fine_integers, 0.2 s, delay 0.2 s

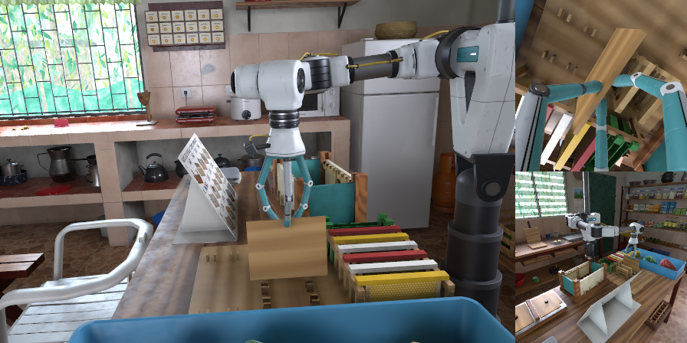R 468 204 179, 0 0 -100, 16 -99 0, 18, tips 0 -5 198, 17 12 200, -18 11 199. Base. Camera 423 960 496, 13 -96 -26, -99 -12 -4
46807,20361,17936,31291,2598,11,1808,0,-456,19796,1722,1169,19970,-1788,1092,19886,0,0,0

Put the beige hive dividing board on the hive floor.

46041,16644,29001,31296,2729,16,1577,0,724,19317,1645,331,19853,-1748,212,19746,0,0,2
